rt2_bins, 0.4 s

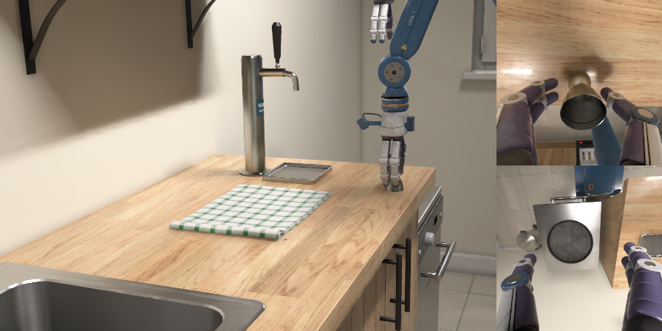R 533 -234 1226, 0 0 -100, 0 100 0, 126, tips 0 -75 146, 12 74 147, -12 74 147. L 401 208 947, -1 -5 -100, 0 -100 5, 63, tips 0 41 145, 12 -39 147, -12 -39 147. Camera 76 1709 1340, 40 -88 -23, -91 -41 -4

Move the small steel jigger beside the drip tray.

0 128 128 128 128 128 128 0 128 128 128 128 128 128 128 128 128 128 128 128 128 128 128 166 128 118 128 128 138 128 128 138 128
